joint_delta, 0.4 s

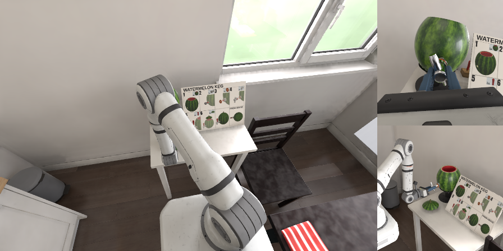R joints -27 61 127 28 -97 168, 595 162 165, 100 0 0, 0 -96 28, 25. Torso joints 609. Base. Head -10 50. Camera -1 137 837, 63 -11 -76, -17 -98 0

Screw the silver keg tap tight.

R501499499499502498538
